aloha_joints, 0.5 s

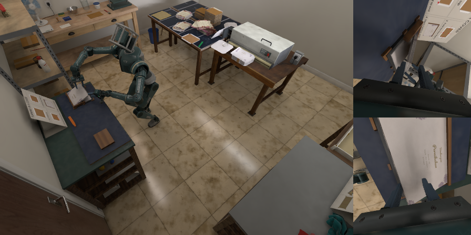R joints 102 21 -98 70 -87 83 -41, 596 -114 97, 19 0 -98, 98 -1 19, 51. L joints 65 52 -76 111 39 -17 -39, 554 72 99, 66 -71 -24, 34 0 94, 34. Torso joints 305. Base. Camera 648 1566 1358, -37 -48 -80, -79 62 0
[1.127, 0.905, -1.320, 1.936, 0.672, -0.301, -0.684, 0.30, 1.773, 0.369, -1.716, 1.214, -1.511, 1.442, -0.723, 0.47, 0.305, 0.000, 0.000, 0.000]

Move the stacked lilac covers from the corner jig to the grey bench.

[1.133, 0.900, -1.326, 1.926, 0.679, -0.296, -0.688, 0.31, 1.777, 0.365, -1.716, 1.201, -1.520, 1.436, -0.728, 0.45, 0.305, 0.000, 0.000, 0.000]
